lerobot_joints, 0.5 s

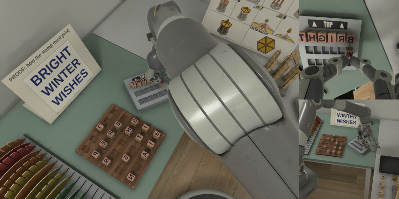R joints -26 55 -44 86 20 66 49, 683 -48 69, -1 -7 -100, -8 -99 7, 0, tips 0 -13 175, 30 116 164, 0 10 177, -30 116 164. Torso joints 755. Camera 310 263 749, 40 -28 -87, -51 -86 5
{"j1.pos": -25.6, "j2.pos": 54.5, "j3.pos": -43.9, "j4.pos": 85.5, "j5.pos": 19.9, "j6.pos": 65.8, "j7.pos": 49.2, "grip.pos": 0, "thumb_x.pos": 0.0, "thumb_y.pos": -12.9, "thumb_z.pos": 175.0, "index_x.pos": 30.3, "index_y.pos": 116.3, "index_z.pos": 163.7, "middle_x.pos": 0.0, "middle_y.pos": 10.3, "middle_z.pos": 176.6, "ring_x.pos": -30.3, "ring_y.pos": 115.8, "ring_z.pos": 164.2, "t1.pos": 754.9}

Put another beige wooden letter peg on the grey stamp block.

{"j1.pos": -35.2, "j2.pos": 46.0, "j3.pos": -42.2, "j4.pos": 99.5, "j5.pos": 19.7, "j6.pos": 56.4, "j7.pos": 44.9, "grip.pos": 14, "thumb_x.pos": 0.0, "thumb_y.pos": -23.4, "thumb_z.pos": 175.4, "index_x.pos": 30.3, "index_y.pos": 124.8, "index_z.pos": 156.7, "middle_x.pos": 0.0, "middle_y.pos": 21.3, "middle_z.pos": 177.6, "ring_x.pos": -30.3, "ring_y.pos": 124.2, "ring_z.pos": 157.7, "t1.pos": 755.1}
